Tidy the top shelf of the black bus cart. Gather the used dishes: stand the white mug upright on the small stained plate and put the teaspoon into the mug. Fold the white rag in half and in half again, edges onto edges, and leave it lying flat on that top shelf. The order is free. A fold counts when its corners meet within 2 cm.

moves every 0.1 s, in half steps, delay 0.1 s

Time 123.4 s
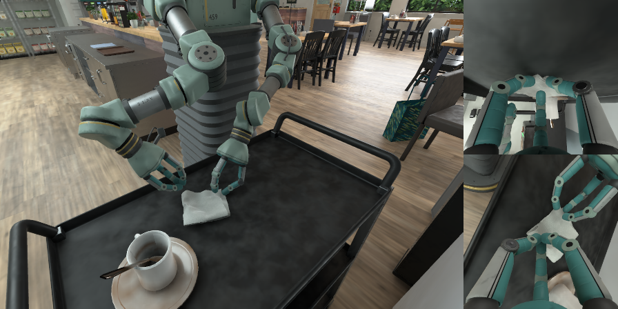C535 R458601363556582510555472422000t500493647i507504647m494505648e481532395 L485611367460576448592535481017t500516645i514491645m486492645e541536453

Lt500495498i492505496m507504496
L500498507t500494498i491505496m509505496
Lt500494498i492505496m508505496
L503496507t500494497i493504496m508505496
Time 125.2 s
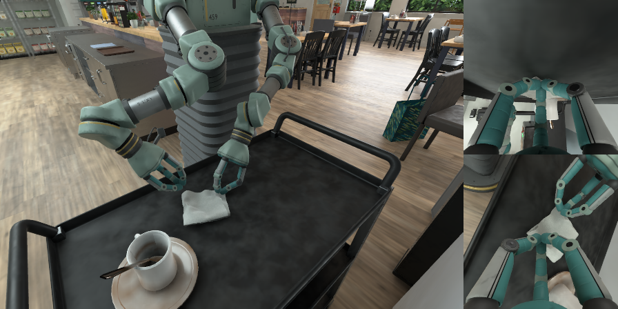C535 R458601363556582510555472422000t500493647i507504647m494505648e481532395 L486612368460576448592535481002t500509645i507496644m492496644e541536453

Li502499501m498499501
hold
Rm505496497 Lt500502501i502499501
Ri495497497
L499492506
L499488506e503490495
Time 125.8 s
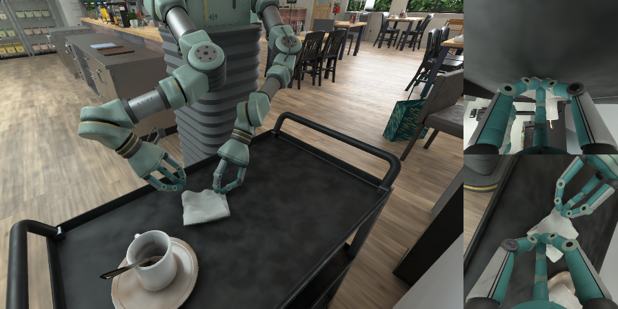C535 R458601363556582510555472422000t500493647i507504647m494504648e481532395 L486612368460576448592535481005t500510645i508495645m490494645e542536453

L500482504t500502501i502499501m499499501
L502480504t500503501i503499501m497499501
Ri495498497m505497497 L500482504t500508501i507496501m493496501
L494486506t500509501i508496501m493496501
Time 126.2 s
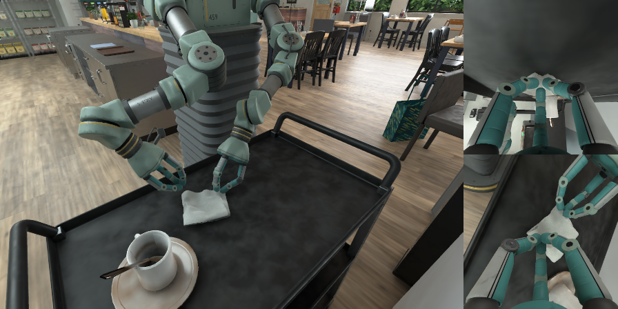C535 R458601363556582510555472422000t500493647i507504647m494504648e481532395 L486609368460576448592535481012t500514647i512493646m488493646e543534453

L492490505t500506500
L492496505m497498500
Rm505497497 L497502505
L499508506
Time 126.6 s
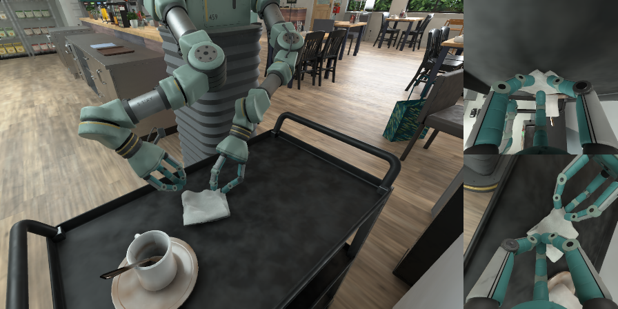C535 R458601363556582510555472422000t500493647i507504647m494505647e481532395 L485609368460576448592535481025t500520647i518490647m482490647e543534452

L500510504
Rt500503498 L500510504
L500506504
hold
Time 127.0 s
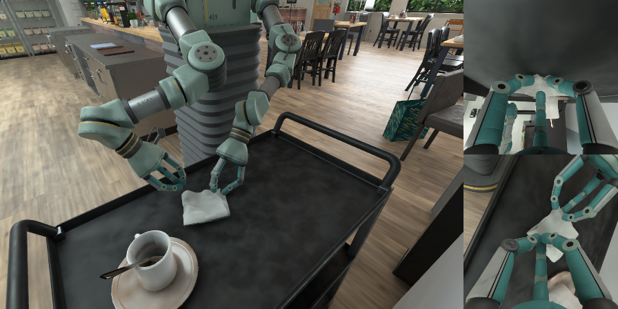C535 R458601363556582510555472422000t500493646i507504647m494505647e481532395 L485611368460576448592535481024t500518646i518490647m482490647e541535453

Lt500503501
hold
Lt500504502
hold
Lt500501501i498502499m503502499
Lt500497499i493505497m507504497
Lt500494498i489507495m511506495
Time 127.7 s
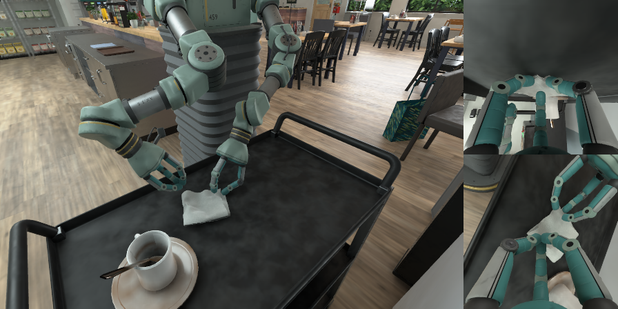C535 R458601363556582510555472422000t500493646i507504647m494505647e481532395 L485611368460576448592535481021t500517645i516490646m483490646e541535453

L497500508m508505496
Lt500498500i496502499m504502499
L500496507t500502502i502499502m498499502
hold
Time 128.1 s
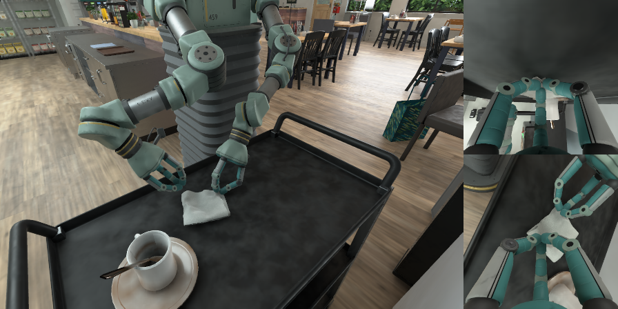C535 R458601363556582510555472422000t500493646i507504647m494505647e481532395 L485612368460576448592535481004t500512644i508496643m492495643e541535453

L503498507t500502501
hold
Lt500501501
hold
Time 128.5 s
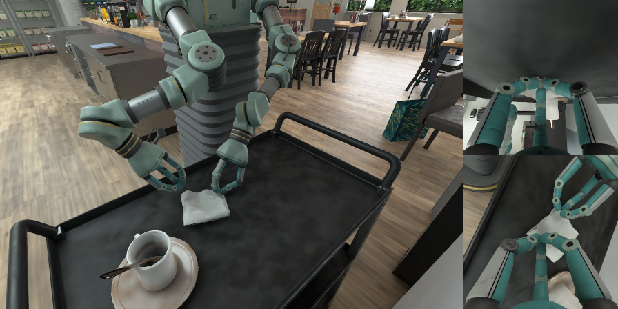C535 R458601363556582510555472422000t500493646i507504647m494505647e481532395 L485612368460576448592535481008t500512644i510494644m489494644e541535453

L501498506m501500500
Li499500500
Li500500501
Li501500501m499500501
Lt500503502
Lm498499501
L500496504i502499501
L500494504
L500488504
L500484504
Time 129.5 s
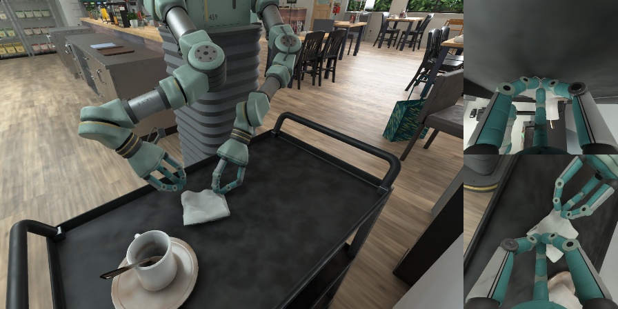C535 R458601363556582510555472422000t500493646i507504647m494505647e481532395 L485612368460576448592535481009t500512645i511494646m488493646e542535453

L500480507t500503501m499500501
L504478509t500503501i503499501m498499501
L508478514t500507501i507496501m494497501
L513480520t500507500i507496500m494496500
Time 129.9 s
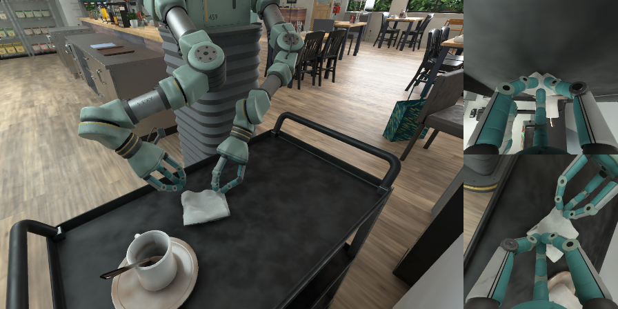C535 R458601363556582510555472422000t500493646i507504647m494505647e481532395 L486609368460576448592535481014t500516647i512493646m487493646e545534453

L517484525t500507500i507496500m493496500
L520488529t500505500i505497500m495497500
L519494526t500506500i506496500m494497500
L514496523
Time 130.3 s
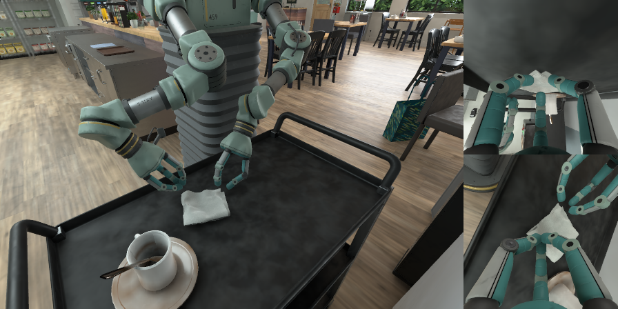C535 R458601363556582510555472422000t500493646i507504647m494505647e481532395 L489607372460576448592535481031t500524647i520488646m480488646e551533455

L509498515m497498500
L504498512
hold
hold
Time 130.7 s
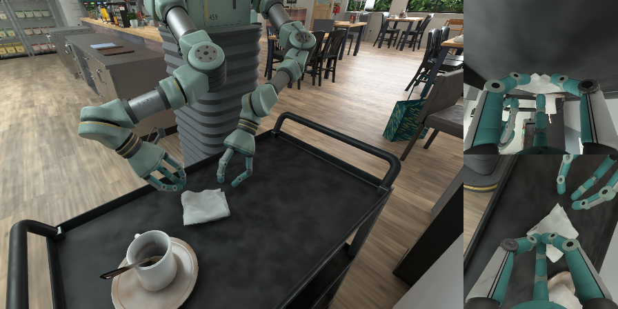C535 R458601363556582510555472422000t500493646i507504647m494505647e481532395 L491607374460576448592535481039t500528647i524486646m476486646e553534456

L500496504
Ri494498497
L497496501500504500500t500495500i497502500m504502500
L492498495500512500500e480484483
L487498487500518500500t500495500i497502500m504502500e470480476
